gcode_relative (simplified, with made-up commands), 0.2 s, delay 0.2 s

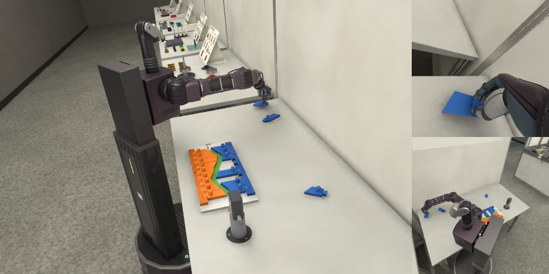R 672 -80 36, 0 0 -100, 98 18 0, 8, tips 12 27 105, 21 48 106, 5 48 105, -8 33 51, -17 33 47. Base. Camera -603 -1279 773, 50 72 -47, 77 -62 -13

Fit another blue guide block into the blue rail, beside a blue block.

G91 G1 X-0.2 Y-0.3 Z10.9 A0.0 B0.0 C0.0 S0.0
M100 (thumb) 0.4 1.1 -0.8
M100 (ring) 0.1 0.9 -1.0
M100 (little) -0.2 0.5 -0.9
